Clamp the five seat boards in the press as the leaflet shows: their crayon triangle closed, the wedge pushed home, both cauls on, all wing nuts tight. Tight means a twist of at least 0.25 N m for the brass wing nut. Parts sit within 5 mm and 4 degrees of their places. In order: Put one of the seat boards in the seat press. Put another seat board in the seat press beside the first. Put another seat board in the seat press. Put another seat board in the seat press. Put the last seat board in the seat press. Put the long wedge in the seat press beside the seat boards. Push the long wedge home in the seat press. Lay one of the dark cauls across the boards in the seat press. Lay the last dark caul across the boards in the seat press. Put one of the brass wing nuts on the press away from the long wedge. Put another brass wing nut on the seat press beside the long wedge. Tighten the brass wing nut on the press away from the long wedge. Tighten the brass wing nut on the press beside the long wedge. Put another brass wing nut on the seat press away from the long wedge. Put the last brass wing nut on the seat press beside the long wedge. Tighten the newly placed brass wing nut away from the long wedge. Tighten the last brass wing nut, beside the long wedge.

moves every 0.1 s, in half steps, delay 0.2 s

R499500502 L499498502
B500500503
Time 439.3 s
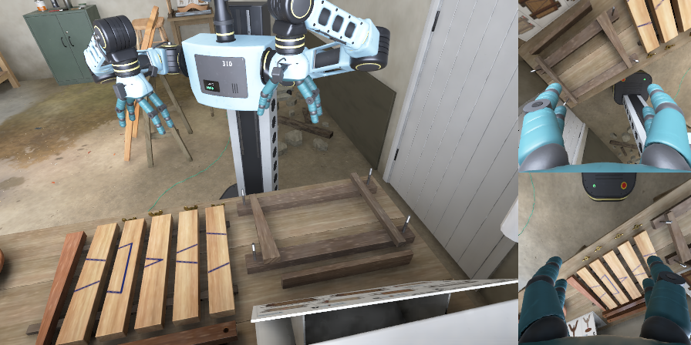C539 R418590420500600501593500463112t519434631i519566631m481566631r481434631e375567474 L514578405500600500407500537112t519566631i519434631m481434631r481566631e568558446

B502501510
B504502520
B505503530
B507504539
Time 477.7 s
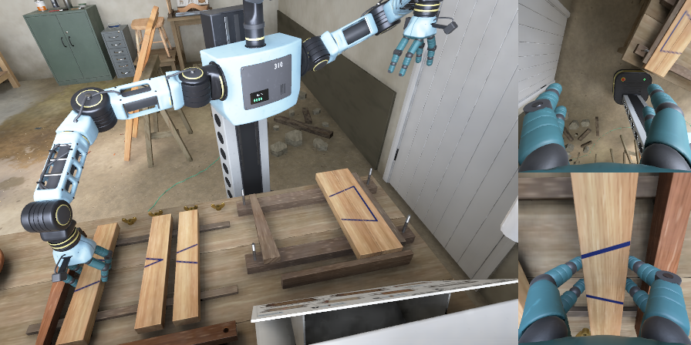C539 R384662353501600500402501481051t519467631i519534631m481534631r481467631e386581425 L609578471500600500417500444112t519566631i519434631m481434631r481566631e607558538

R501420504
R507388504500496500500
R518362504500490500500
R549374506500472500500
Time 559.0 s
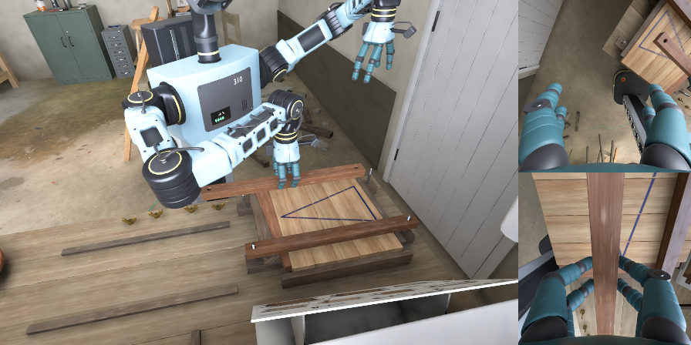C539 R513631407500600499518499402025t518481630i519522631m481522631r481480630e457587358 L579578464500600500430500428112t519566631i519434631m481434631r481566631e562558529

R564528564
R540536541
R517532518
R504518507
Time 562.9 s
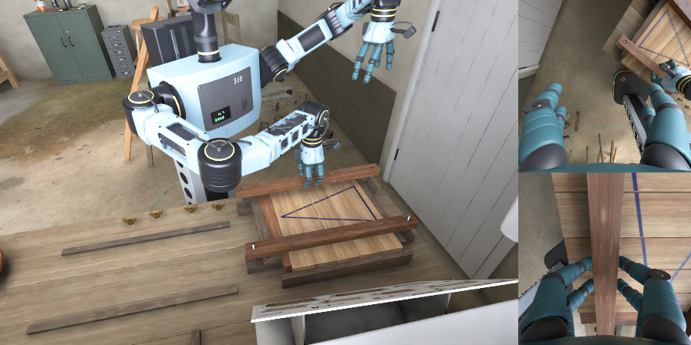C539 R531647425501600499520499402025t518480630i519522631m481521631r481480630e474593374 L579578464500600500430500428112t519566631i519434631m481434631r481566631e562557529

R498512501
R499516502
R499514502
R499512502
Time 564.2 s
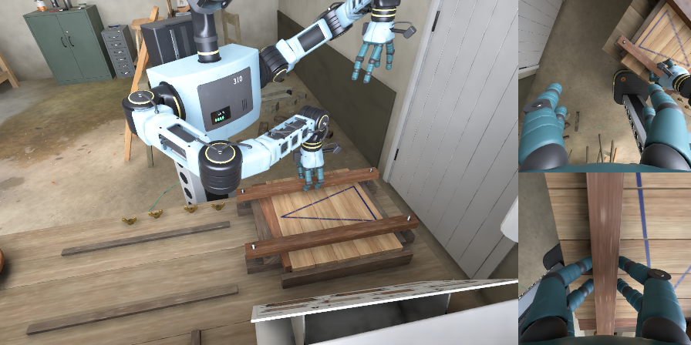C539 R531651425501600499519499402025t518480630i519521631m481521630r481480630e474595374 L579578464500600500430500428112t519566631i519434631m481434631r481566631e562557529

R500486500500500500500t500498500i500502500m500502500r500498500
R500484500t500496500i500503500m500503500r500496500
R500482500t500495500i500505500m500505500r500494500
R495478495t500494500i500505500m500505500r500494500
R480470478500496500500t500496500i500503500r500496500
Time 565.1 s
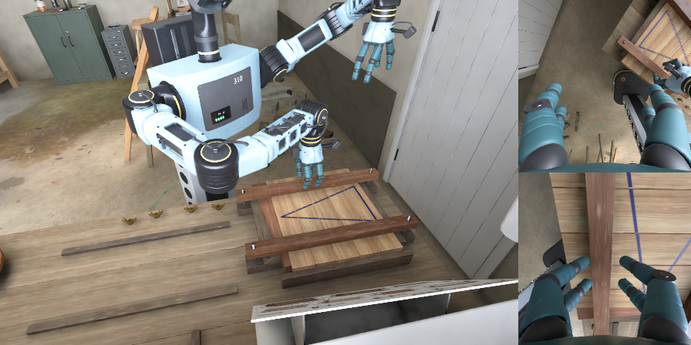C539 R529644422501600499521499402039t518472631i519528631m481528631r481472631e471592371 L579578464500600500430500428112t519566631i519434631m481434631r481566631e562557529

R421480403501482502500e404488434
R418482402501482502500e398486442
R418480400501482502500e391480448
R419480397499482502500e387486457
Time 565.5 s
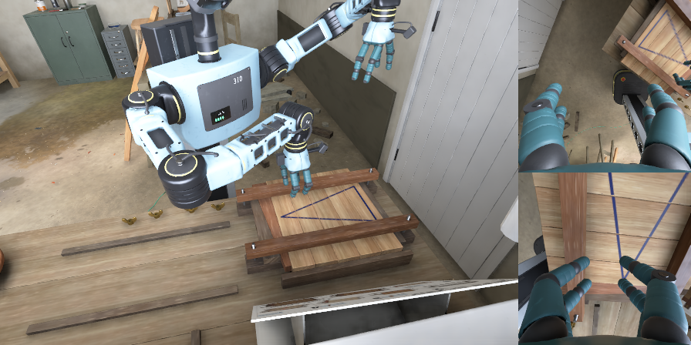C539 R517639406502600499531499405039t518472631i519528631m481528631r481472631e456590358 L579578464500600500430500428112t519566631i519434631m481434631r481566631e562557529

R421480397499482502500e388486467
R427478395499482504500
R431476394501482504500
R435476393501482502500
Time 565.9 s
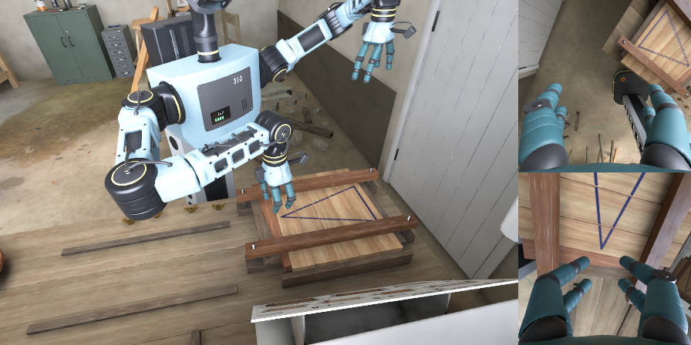C539 R503636388502600500542499409039t518472631i519528631m481528631r481472631e436588350 L579578464500600500430500428112t519566631i519434631m481434631r481566631e562557530

R435478393501482502500
R432480392499482502500
R430482392499482502500
R432482398498482501500
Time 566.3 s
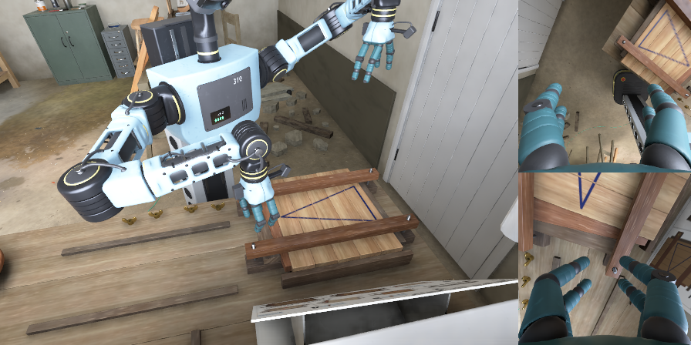C539 R491632369501600501552500414039t518472631i519528631m481528631r481472631e418585348 L579578464500600500430500428112t519566631i519434631m481434631r481566631e562558529

R438484407498484501500
R452486428498488501500
R466490451499492502500
R481494474
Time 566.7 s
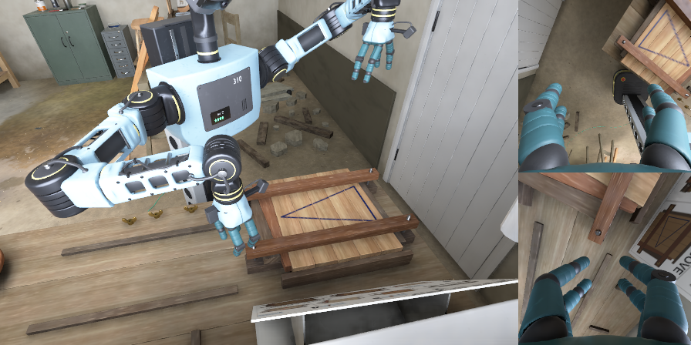C539 R480628351501600500561500421039t518472631i519528631m481528631r481472631e404584350 L578578464500600500430500428112t519566631i519434631m481434631r481566631e562558529

hold
hold
hold
B500500499
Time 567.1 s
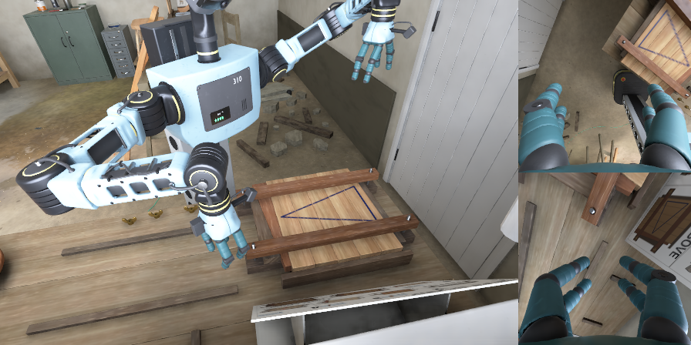C539 R475627344500600500564500423039t518472631i519528631m481528631r481472631e400583351 L579578463500600500430500428112t519566631i519434631m481434631r481566631e562557529

B496501493
B488504481
B479507467
B471509454
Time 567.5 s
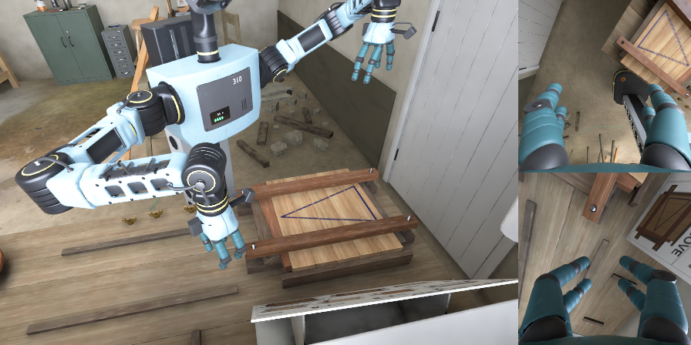C539 R473628344500600500562500422039t518472631i519528631m481528631r481472631e399583352 L578578462500600500429500430112t519566631i519434631m481434631r481566631e562557529

B465511443
B460514435
B456516429
B454516426
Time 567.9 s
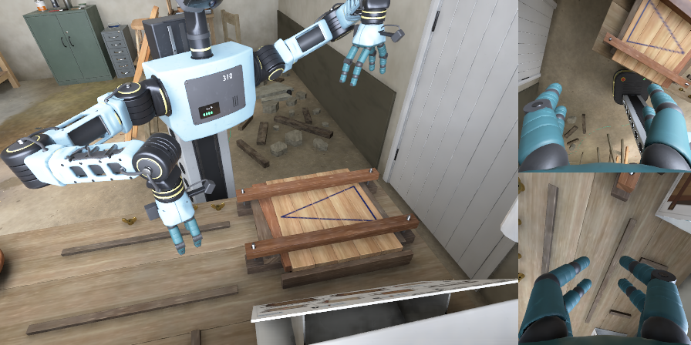C539 R447627355500600500550500413039t518472631i519528631m481528631r481472631e378583371 L569578456500600500419500441112t519566631i519434631m481434631r481566631e563558525

B454516425
B456516428
B459515433
B464513440
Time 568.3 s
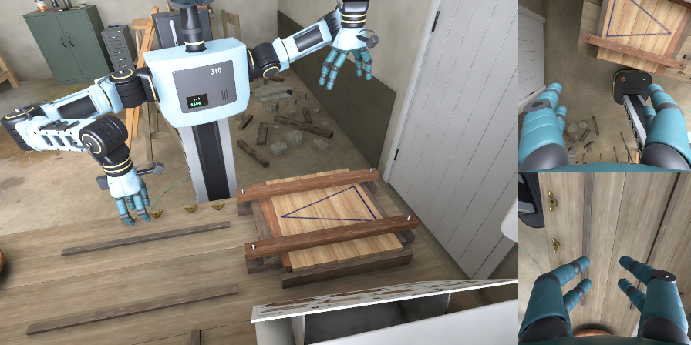C539 R414627378500600500530500405039t518472631i519528631m481528631r481472631e350583408 L554578450500600500408500460112t519566631i519434631m481434631r481566631e564557518

B470510450
R500500500 B476508462
B484505475
B493502489
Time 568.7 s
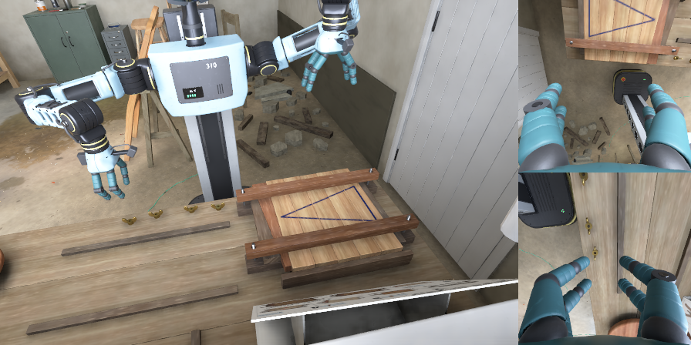C539 R392627400500600500513500401039t518472631i519528631m481528631r481472631e334584442 L543578447500600500403500476112t519566631i519434631m481434631r481566631e564557511

hold
hold
hold
hold
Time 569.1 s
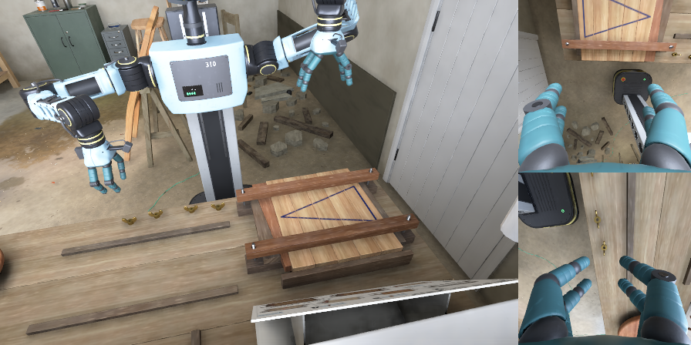C539 R389627404500600500510500401039t518472631i519528631m481528631r481472631e330583452 L541578446500600500402500479112t519566631i519434631m481434631r481566631e563557510

hold
hold
hold
R499512502 L485508500500496500500t500495500i500505500m500505500r500495500
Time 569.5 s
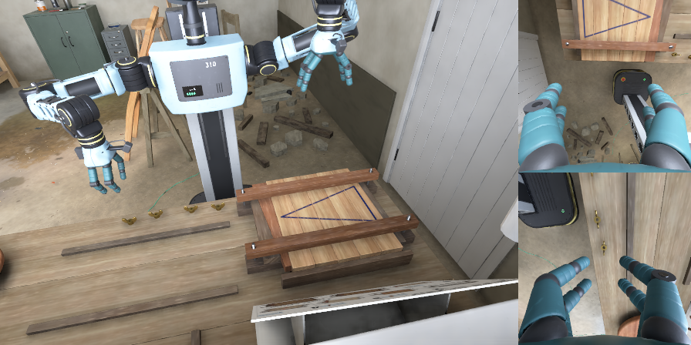C539 R389627404500600500510500401039t518472631i519528631m481528631r481472631e330583452 L541578447500600500402500479112t519566631i519434631m481434631r481566631e564557511

R497526503 L470518497500488500500t500488500i500512500m500512500r500488500
R495548503 L446534491500478500500t500488500i500512500m500512500r500488500
R494568502500502500500 L426546484500470500500t500489500i500511500m500511500r500489500
R494582502 L408556479500464500500t500489500i500511500m500511500r500489500
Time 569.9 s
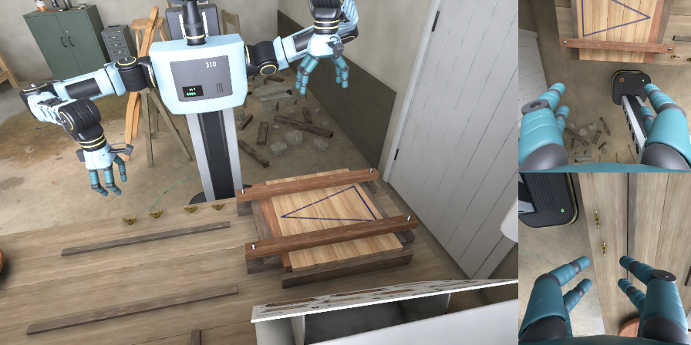C539 R388630404500600500510500401039t518472631i519528631m481528631r481472631e330584452 L538580446500600500403500475102t519558631i519441631m481441631r481559631e563557510

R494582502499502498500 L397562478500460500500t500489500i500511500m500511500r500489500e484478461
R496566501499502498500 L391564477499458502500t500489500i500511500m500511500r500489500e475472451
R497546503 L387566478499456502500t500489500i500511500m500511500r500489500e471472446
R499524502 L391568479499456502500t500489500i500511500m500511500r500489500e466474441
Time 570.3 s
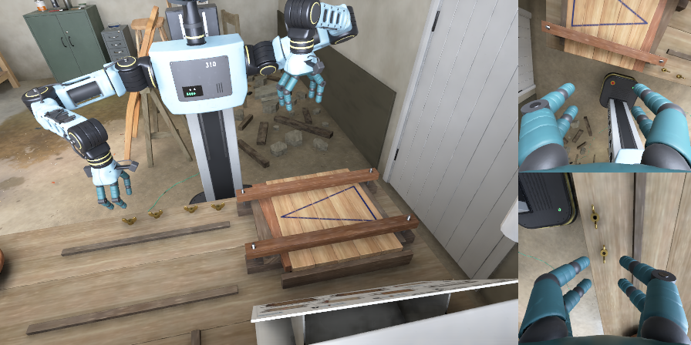C539 R388644404500600500509500400039t518472631i519528631m481528631r481472631e330587453 L522590442501600501411502454076t519545631i519453631m481453631r481547631e562555505

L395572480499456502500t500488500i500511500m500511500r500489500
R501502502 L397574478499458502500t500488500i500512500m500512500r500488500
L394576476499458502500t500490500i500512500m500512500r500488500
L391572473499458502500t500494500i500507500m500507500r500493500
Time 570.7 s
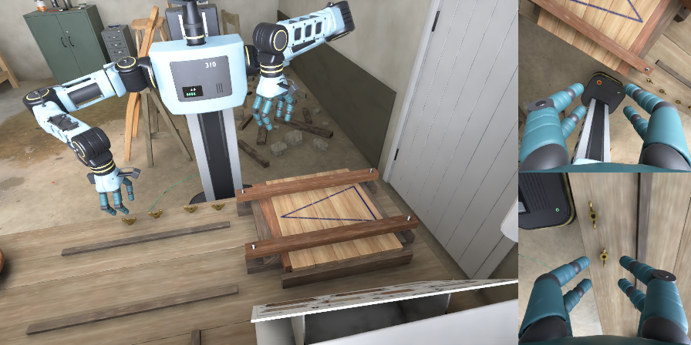C539 R387649404500600500508500400039t518472631i519528631m481528631r481472631e329589453 L502603438501600501427502432050t519532631i519465631m481465631r481535631e555550494

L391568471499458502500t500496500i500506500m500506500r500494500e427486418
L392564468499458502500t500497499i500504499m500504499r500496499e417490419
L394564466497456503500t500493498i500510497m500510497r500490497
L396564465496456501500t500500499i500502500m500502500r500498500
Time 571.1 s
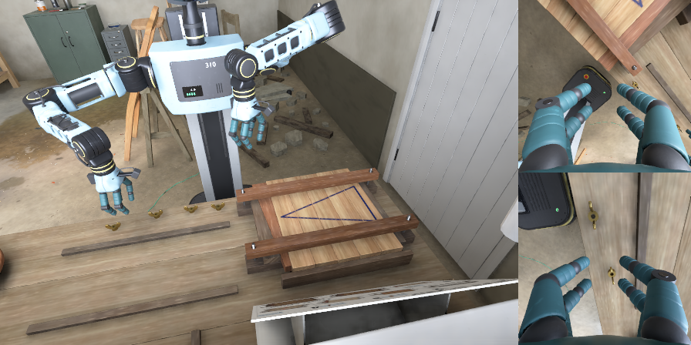C539 R387649404500600500508500400039t518472631i519528631m481528631r481472631e329589453 L483615432501600502447502415033t519524631i519474632m481474632r481526632e544547480

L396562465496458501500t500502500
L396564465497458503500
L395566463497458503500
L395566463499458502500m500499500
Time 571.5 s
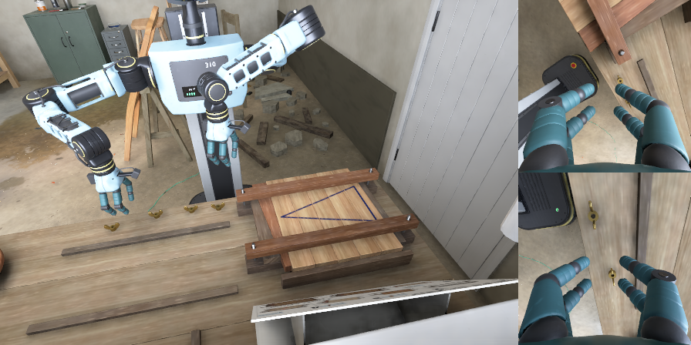C539 R387649404501600500508500400039t518472631i519528631m481528631r481472631e329589453 L462628425501600501474502404029t519523630i519478631m481478631r481522631e523549463

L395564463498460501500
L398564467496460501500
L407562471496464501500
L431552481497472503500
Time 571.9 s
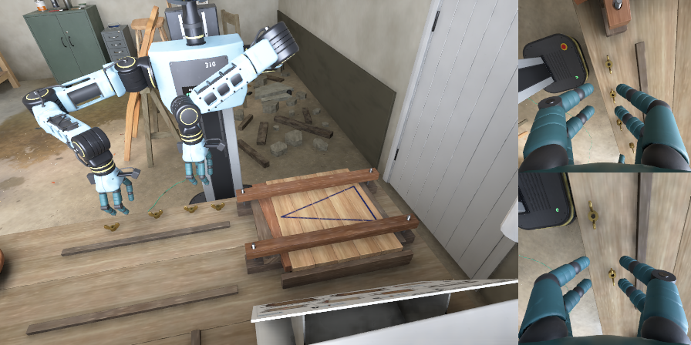C539 R387649404501600500508500400039t518472631i519528631m481528631r481472631e329589453 L446639419501600502496502400030t519523631i519477631m481477631r481523631e509555456

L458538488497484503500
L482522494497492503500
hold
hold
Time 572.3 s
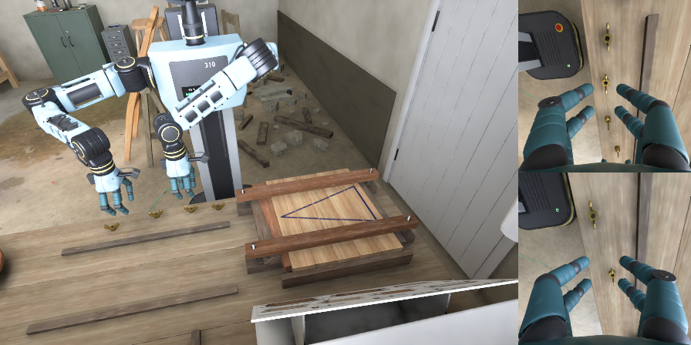C539 R387649404501600500508500400039t518472631i519528631m481528631r481472631e329589453 L434648415500600502511501401030t519523631i519477631m481477631r481523631e495563453

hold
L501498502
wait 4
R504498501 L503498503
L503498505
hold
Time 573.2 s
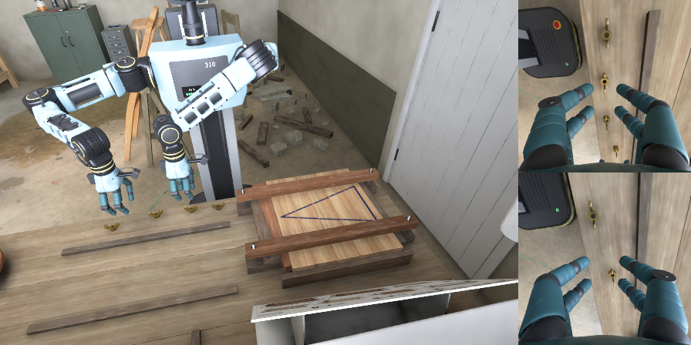C539 R387649404501600500508500400039t518472631i519528631m481528631r481472631e329589453 L434648415500600501512501401030t519523631i519477631m481477631r481523631e494564453

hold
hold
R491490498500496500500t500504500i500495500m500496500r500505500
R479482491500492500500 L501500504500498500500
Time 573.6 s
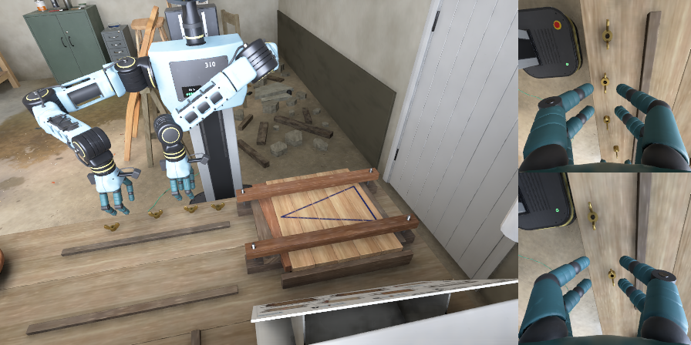C539 R388649404501600500508500400039t518472631i519528631m481528631r481472631e330589453 L434648415500600501512501401030t519523631i519477631m481477631r481523631e495563453

R456482481500482500500t500502500i500498500m500499500r500501500
R438490475501476502500t500506499i500490498m500490498r500509498
R441502478499478502500t500499500i500499500m500499500r500501500 L501498504
R457510485498484501500t500506499i500490498m500490498r500510498
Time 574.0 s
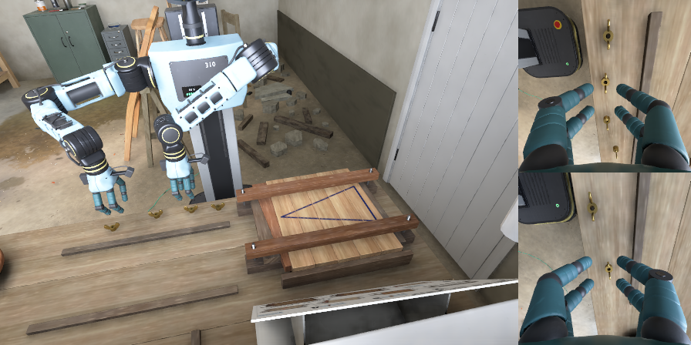C539 R382647402501600500515500401032t518476631i519524631m481525631r481476631e329588454 L434648415500600501513501401030t519523631i519477631m481477631r481523631e494563453

R477510492t500499501i500503501m500502501r500498501
R493504496500496500500
R500500500
hold
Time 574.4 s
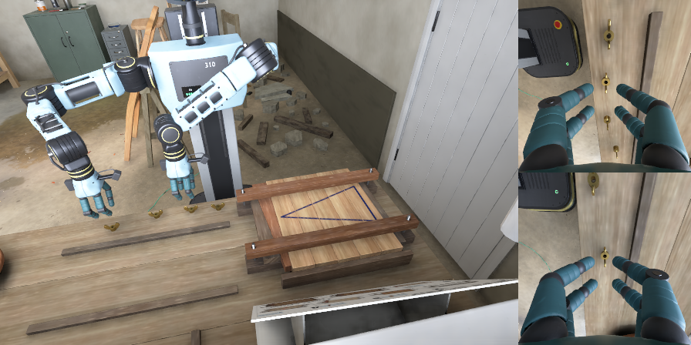C539 R375648399501600500525500403024t518479630i519519630m481519630r481481630e327587457 L434648416500600501513501401030t519523631i519477631m481477631r481523631e495563453

hold
R501510502t500503499i500495499m500496499r500504499 L501510502t500496501i500505500m500505500r500495500
R500524500t500512496i500482494m500483494r500517494 L500526500
R500544500500498500500t500504499i500493498m500494498r500506498 L498550501
R500560500t500513496i500481493m500481493r500519493 L498568501t500497499i500505499m500505499r500495499e489550490
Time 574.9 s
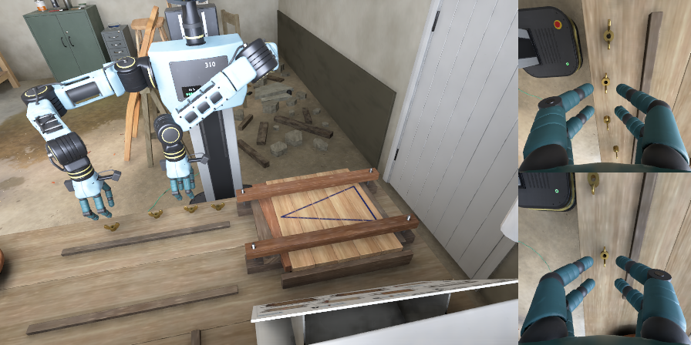C539 R375649398501600500525500403029t518478631i519523631m481522631r481478631e327588457 L434649416500600501513501401029t519523631i519478631m481477631r481522631e494564453

R501560502498498501500t500500501i500499501m500500501r500500501 L500566500t500498500i500501500m500501500r500499500e497558490
R501552504498498501500t500507498i500489496m500489497r500511497 L502554499e500554492
R501536504t500493503i500511504m500511504r500489504 L502538501i500499500r500501500e500544494
R501526504i500511504m500510504r500490504 L501528504
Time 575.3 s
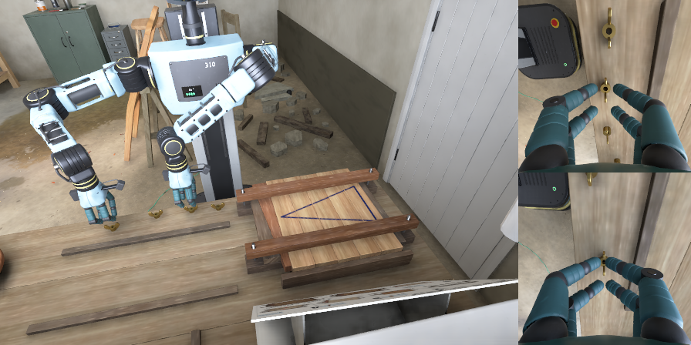C539 R375658398500600501526500403002t518489628i519507627m481507626r481493626e328590456 L433659415500600501513501401019t519518631i519483631m481483631r481517631e493571451

R501514502
hold
L502500501
R502498501
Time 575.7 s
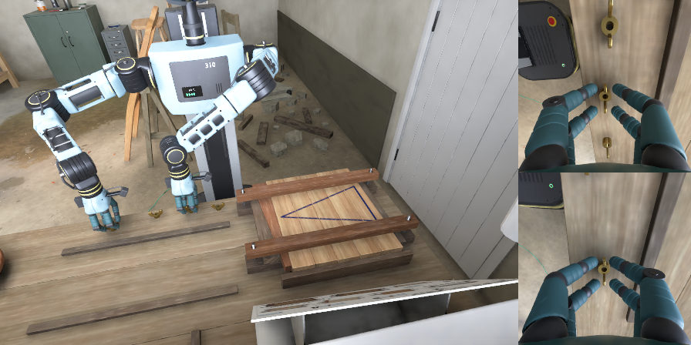C539 R375664398500600500527500404017t518483631i519516630m481516630r481484630e328592456 L433665415500600501513501401020t519518632i519482631m481482631r481518631e493577451

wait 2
Rt500505500i500495500m500495500r500505500 Lt500494500i500505500m500505500r500495500
hold
Ri500495500m500495500r500505500 Lt500494500i500505500m500505500r500495500
Rt500505500i500495500m500495500r500505500 Lt500494500i500505500m500505500r500495500
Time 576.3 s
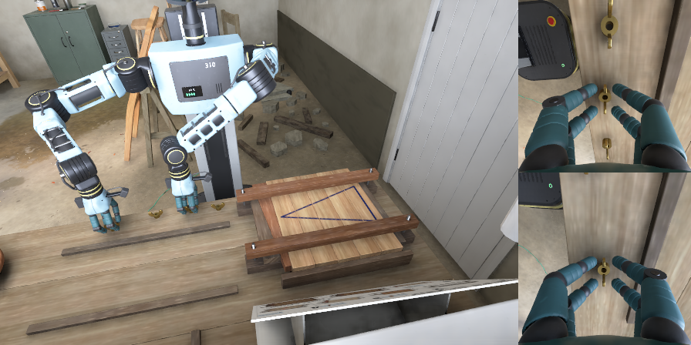C539 R375664398500600500527500404019t518483631i519518631m481517631r481483631e328592456 L433665415500600501513501401018t519517632i519483631m481483631r481517631e493577451

Rt500505500i500495500m500495500r500505500 Lt500494500i500505500m500505500r500495500
Ri500495500m500495500r500505500 Lt500494500i500505500m500505500r500495500
Rt500505500i500495500m500495500r500505500 Lt500495499i500505500m500505500r500495500
Rt500505500i500495500m500495500r500505500 Lt500499499i500501500m500505500r500495500
